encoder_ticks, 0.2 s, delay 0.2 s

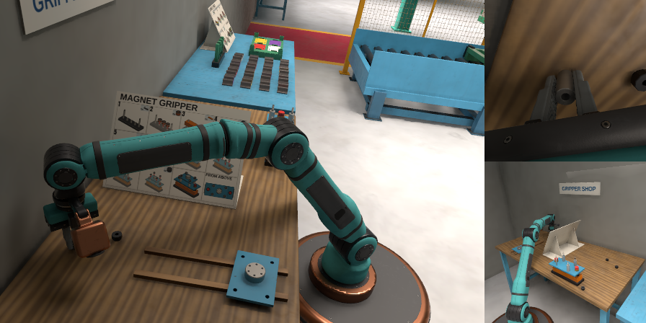R joints -21 35 59 0 85 -106, 938 327 21, 0 0 -100, -81 -59 0, 21. Base. Camera 623 1075 745, -9 -85 -52, -99 4 11
1815,2451,2719,2046,3019,846,21,0,0,2048

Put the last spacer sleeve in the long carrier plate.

1816,2442,2717,2046,3030,844,0,0,0,2048
